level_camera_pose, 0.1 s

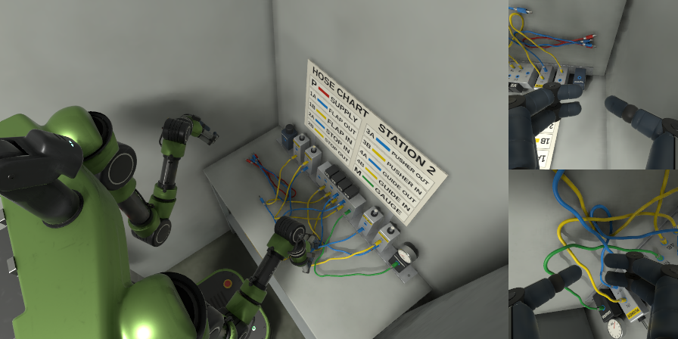R 100 1178 359, 43 86 26, 19 -37 91, 24, tips 0 -21 130, 12 20 131, -12 20 131. L -263 978 783, 48 82 31, -55 0 84, 24, tips 0 21 130, 12 -20 131, -12 -20 131. Base. Camera 1277, -8 85 52, 100 10 0
R525794340543586526519463591024t500500500i500500500m500500500 L434745446548582531445500584024t500500500i500500500m500500500 B500500500

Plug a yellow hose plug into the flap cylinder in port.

R518797337544585528534455583025m500499500 L434745446548582531445500584025t500501500i500499500
